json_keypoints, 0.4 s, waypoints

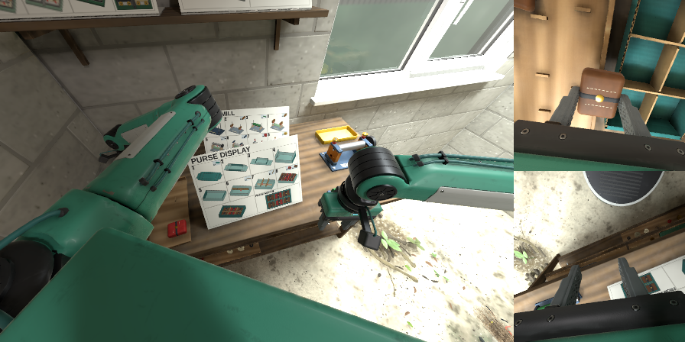R 371 -112 1103, 0 0 -100, -32 95 0, 52. L 452 626 951, -1 0 -100, 84 55 -1, 55. Base. Head 17 49. Camera 131 24 1535, 63 19 -75, 29 -96 0
{"right": {"points": [370.5, -111.7, 1223.2, 382.3, -146.1, 1103.3, 359.4, -77.8, 1103.2]}, "left": {"points": [453.2, 626.1, 1070.6, 483.9, 646.4, 950.4, 421.0, 605.5, 950.8]}, "base": [0.0, 0.0, 0.000], "head": [0.299, 0.848]}

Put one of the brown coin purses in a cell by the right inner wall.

{"right": {"points": [370.7, -111.7, 1223.2, 382.4, -146.0, 1103.3, 359.6, -77.6, 1103.1]}, "left": {"points": [545.4, 654.7, 1070.1, 574.8, 673.9, 950.1, 516.0, 635.7, 950.1]}, "base": [0.0, -0.1, 0.000], "head": [0.301, 0.848]}
